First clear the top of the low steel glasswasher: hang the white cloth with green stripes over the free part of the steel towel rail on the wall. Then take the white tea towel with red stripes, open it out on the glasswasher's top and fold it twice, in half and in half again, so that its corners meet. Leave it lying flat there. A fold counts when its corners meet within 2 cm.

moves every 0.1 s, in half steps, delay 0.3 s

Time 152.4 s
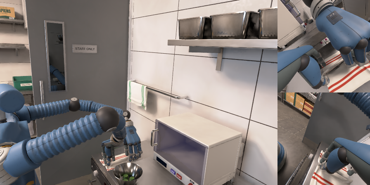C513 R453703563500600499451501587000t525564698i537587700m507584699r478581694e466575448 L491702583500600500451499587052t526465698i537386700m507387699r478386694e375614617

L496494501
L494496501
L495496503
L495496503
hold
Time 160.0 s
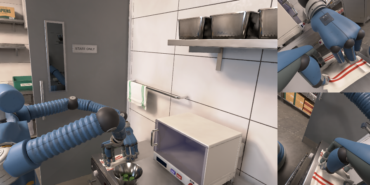C513 R453705563501600499451501587000t526564698i537587700m507584699r478581694e466576449 L485705584500600501451499587050t526461698i537386699m507385699r478390694e370613622

hold
R498502498 L498502498
R498500498t504527490i499485494m500494497r500502500 L498500498502500500500t500503500i500497500m500498500r500497500
R498498498t502507496i500500498m500507499r500511500 L496496499t500515501i500486501m500487501r500485501
R498496498t501484499i500521501m500519500r500523500 L496494499t500528500i500475501m500478501r500471500
Rt501475500i500518500m500516499r500519500 L496492501t500529499i500474500m500478500r500477500
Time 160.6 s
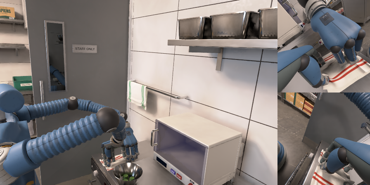C513 R453705563501600499451501587000t526564698i537587700m507584699r478582694e466576449 L485705584500600501451499587050t526461698i537386699m507385699r478389694e371613622

Rt500473502i500521500m500518501r500512499 Lt500518499i500481499m500480499r500482499
Rt500488501i500514499r500509500 Li500492499m500487499
Ri500505500r500507500 Lt500502500i500499500m500496500
Rt500501500i500499500 Lm500502500
Rt500494500i500503500m500507500r500508500 L498498498t500508500i500494500m500496500r500492500
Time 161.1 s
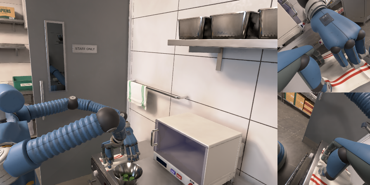C513 R453705563501600499451501587045t526539698i537612699m507608699r478606693e466576449 L485705584500600501451499587113t526494698i537354699m507354699r478357694e370612622

R498500498t500486500i500513500m500515500r500516500 L498500498t500515500i500489500m500487500r500485500
Rt500481500i500518500m500519500r500517500 L498502498i500489500
R498502498r500514500 L496502499i500493500
R500504500i500509500m500509500r500507500 L496502499
R500502500500500500500i500505500m500505500 L496504501
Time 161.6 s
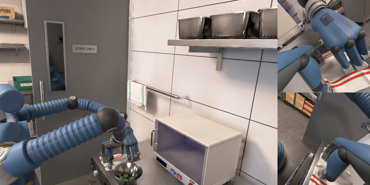C513 R453705563501600499451501587072t526526698i537624700m507624699r478625694e466576449 L485705584500600501451499587138t526508698i537345700m507343699r478342694e371612622

L498502500m501499500
L498502500500500500500
R498500498
Ri499500500
Rm500501501 Lm500499501
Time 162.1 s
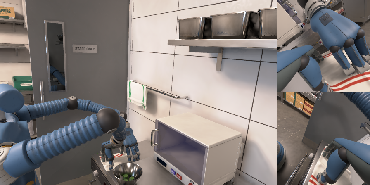C513 R453706563500600500451500587087t526519698i537633699m507632699r478631694e466577449 L485706584501600501451500587142t526509698i537342700m507341699r478341694e370613623

hold
Ri500499501
Rm500500501 Lm499500500
R498498498i500498500 L498498498
R498492498 L498492498
R498482498t500508500i501493500m500492500r500492500 L498482498t500491500i500509500m500508500r500508500
R498470500t500512500i501488500m500487500r500488500 L496470501t500487500i500512500m500512500r500512500
R495466507t500511500i500488500m500487499r500488500 L496466503500500500500t500488500i500511500m500512500r500512500
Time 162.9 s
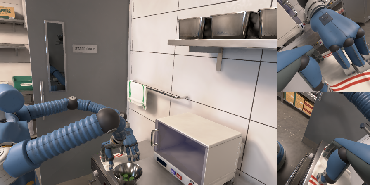C513 R453705563500600500451500587086t526519698i536631700m507632700r478631694e466576449 L485706584501600500451500587142t526509698i537342700m507341700r478341694e370613623

R492472512498502498500t500510500i500487500m500487500r500488500 L496470509498498498500t500488500i500511500m500512500r500512500
R491482518496504499500t500509500i500487500m500487500r500488500 L494480513495498497500t500488500i500512500m500512500r500512500
R490488522496504499500t500509500i500487500m500488500r500488500 L495488517493498497500t500489500i500511500m500512500r500512500
R489492525496504499500t500510500i500494500m500494500r500495500 L495490517493498495500t500497500i501500500m500504500r500505500
R488494523t500500499m500499500r500495500 L495490515493496497500t501490500i500506500m500503500r500505500
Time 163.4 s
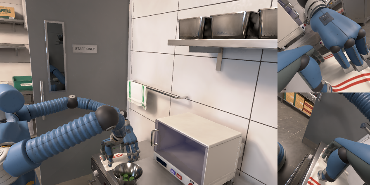C513 R452700564501600499451502587055t527533698i537614700m507614700r478615694e464572450 L485700584501600500450500587107t526492698i537359700m507358700r478358694e369610624

R488494523497504496500t501510498i500492498m500495499 L494490513495496497500t500499500i500504500m500503500
R490492520497504496500t500502500i500497500m500497500 L495490515495496497500t500497500m500505500
R488492523497504496500m500498500 L495490515495498497500t500494500i500504500m500503500
R490492522498504498500t499501501 L495490515493498497500t501481498i500509499m500505499
R488494523498504498500t500509498i500495498m500498499 L494490513493498497500t500497500i500503500m500502500
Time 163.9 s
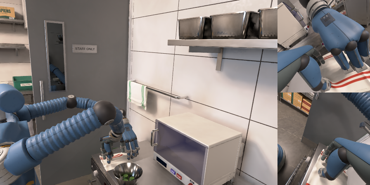C513 R450699569502600495454505589031t527545697i537601699m507603699r478604694e460569458 L485699588504600495449506586087t527481698i537369700m507367700r478369694e365611627

R490494522498504498500t500502500i500501500m500501500 L495490515493496497500t499507500i500497500m500499500
R488494523497502496500i500502500m500501500 L495490515495496497500t499511501
R490494520497502496500 L495490515495498497500m500499500
R488494521497504496500 L496492513495498497500
R490494520498504498500 L497492515493498495500
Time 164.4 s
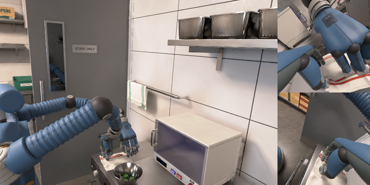C513 R448698575503600492457508590027t527549697i537601699m507602699r478604694e456567465 L484697592506599490447511584080t526477698i537372700m507371699r478369694e362613631

R490494522498504498500 L497490515493496495500
R490494520498504498500 L495490515
R490492520497504496500 L494490513495498497500
R490492520 L496490511495498497500
R491492518500502498500 L496492511495498497500
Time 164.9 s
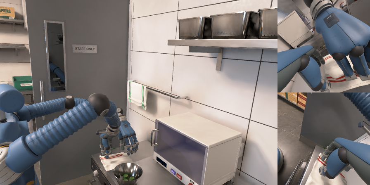C513 R446698580504599489459512591030t527547698i537603699m507603699r478604694e451565472 L484696595510598486446517582084t526480698i537371700m507370699r478369694e359615633

R494496511500502498500 L497492507496498499500
R497496505 L498496502
hold
R498496498500500500500
hold
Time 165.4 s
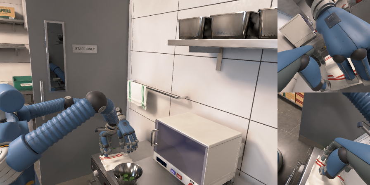C513 R445697584505599487462514591030t527547698i537603699m507603699r478604694e447564477 L483694598512598482445522581084t526480698i537371700m507370699r478369694e357617635

L498496498
hold
hold
hold
R501496496 L499496496
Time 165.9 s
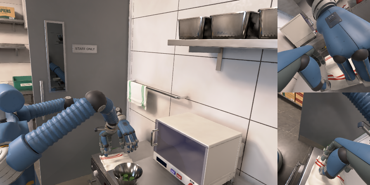C513 R445697584505599486462515591030t527547698i537603699m507603699r478604694e447564477 L483694598512598482445521580084t526480698i537371700m507370699r478369694e357617635

hold
hold
L499496496
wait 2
R497502496 L499502496
R498512498 L499512496
R498524498 L499526496
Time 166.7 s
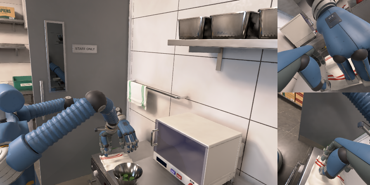C513 R445697584505599486462515591030t527547698i537603699m507603699r478604694e447564477 L483694598512598482445521581084t526480698i537371700m507370699r478369694e357616635

R498534500502500500500 L499540496500498498500
R498536498 L501542496
R496532499 L499536496
R498522498 L499518496
R498510498 L499506496
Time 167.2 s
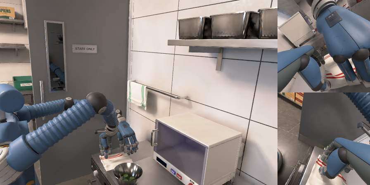C513 R444703585505599487462514591030t527547698i537603699m507603699r478604694e448567478 L484701598512598482444522580084t526480698i537371700m507370699r478369694e357620635

R499506496i500502501 L499502496
R501504496 L499500496
R501502494i500504501 Lt500501500
Ri500504501 Lt500501500
hold
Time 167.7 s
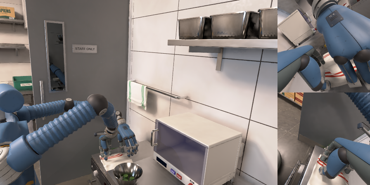C513 R444705585505599488462513591028t527547698i537600699m507603699r478604694e449569479 L484703598512598483444521580083t526480698i537371700m507370699r478369694e358621634

R499502496i500504501
Ri500504502 Lt500501500
Ri500505502
L497502496
hold
R497502495i500506501
R495502493
R488500492
R482500489500498498500
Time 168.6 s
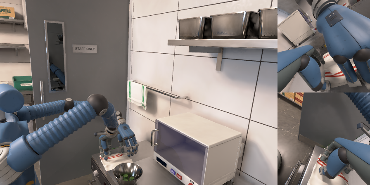C513 R444705585505599488462513591029t527547698i537601700m507603699r478604694e449569479 L484703598512598483444521580084t526480698i537371700m507370699r478369694e358621634

R479500488i501505501
R481500487i501504501
R486500491498498500500i501503501
Ri501502501
Ri500501501
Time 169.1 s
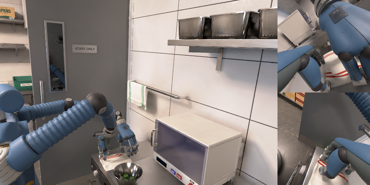C513 R441704583506599488461513591031t527547698i537605700m507603699r478604694e448566478 L484703598512598483444521580084t526480698i537371700m507370699r478369694e358621634

Ri500500501
Lt500502500
Ri501500500
R497500495i500500499 L498498498
R497494495 L498492498
R500484492t500504500i500493499m500495500r500495500 L498484498t500503500i500499500m500499500r500499500
R504472489502498500500i500494500 L497474496502502500500
R512470477504498501500t500504500i500494500m500495500r500495500 L496472491505506503500t500501500
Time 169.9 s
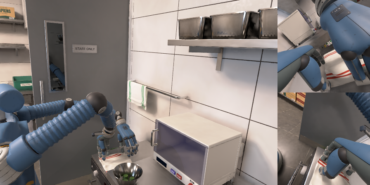C513 R440704583505599488461513591030t527547698i537604700m507603699r478604694e448566478 L484703598512598483444521580084t527480698i537371700m507370699r478369694e358621634

R521474463507498503500t500504500i500496500m500496500r500496500 L496480482509510506500t500499500
R531484451507498505500t500504500 L499492476514512509500
R536490444509496506500t500501500m500499500 L499500476518514511500
R535494442509496506500t500508498i500494498m500497499 L499502474518514511500t500499500
R533494442509496506500t500502500i500498500m500499500 L497504476518514511500
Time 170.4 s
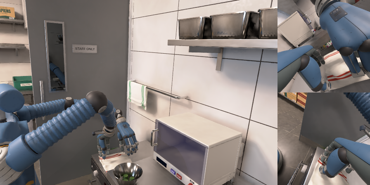C513 R443700579505599490460511591017t527552698i537596700m507596700r478597694e452564469 L483699597510598485447518583087t526482698i537370700m507369699r478368694e361616632

R529494451507498505500t500507498i500496499m500498499 L498502478516512509500
R523496463505498505500t499497501i500503501m500501501 L498500482511508506500
R514498477 L498498488507506503500
hold
hold
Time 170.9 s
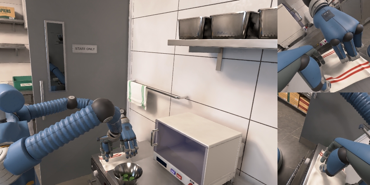C513 R450699567502600499457502590007t527559697i537591699m507594699r478596694e462569452 L483700592501600498455502589086t527482698i537370700m507369699r478368694e369612624

hold
hold
hold
L498502498
L498506498502500502500
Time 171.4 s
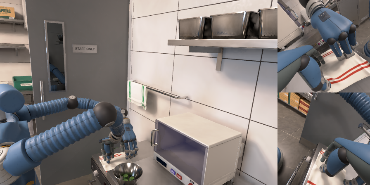C513 R451699565500600499456501590013t526555698i537594700m507595700r478596694e463570450 L483700592500600500457500590086t527482698i537370700m507369699r478368694e370611623

L498514498
L498520498502498502500
L496524499
L496518499502498500500
L496510499
